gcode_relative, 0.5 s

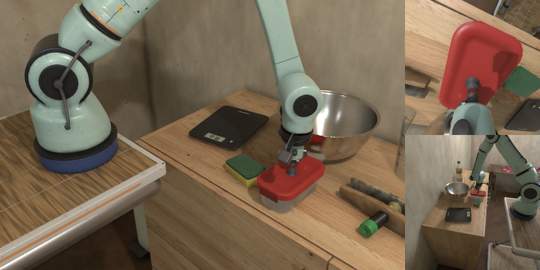R 609 -380 62, -1 0 -100, -57 82 1, 0. Camera -47 -787 629, 58 63 -52, 72 -70 -3

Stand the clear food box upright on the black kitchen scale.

G91 G1 X-22.4 Y42.8 Z59.0 A0.0 B-0.1 C-14.7 S0.0
